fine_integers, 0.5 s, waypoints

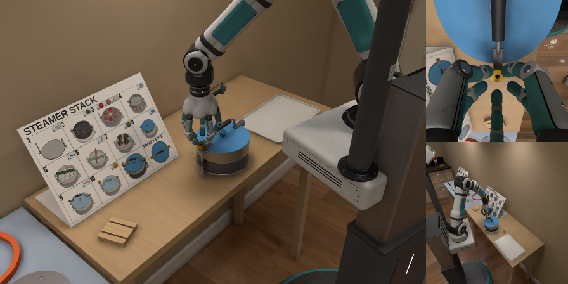R 386 329 1026, 0 0 -100, -78 62 0, 31, tips 0 -23 146, 22 -7 147, 14 19 146, -14 19 146, -22 -7 147. Base. Camera -522 874 1763, 68 -44 -58, -55 -83 -2
38650,32878,102621,-13653,28269,16,3097,0,-2274,14640,2212,-719,14671,1392,1931,14638,-1423,1921,14646,-2197,-719,14705,0,0,0

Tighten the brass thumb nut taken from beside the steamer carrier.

38589,33144,102342,-13655,28272,16,1472,0,-1327,14547,1154,-413,14446,759,1101,14461,-791,1091,14470,-1209,-394,14479,-12,16,1
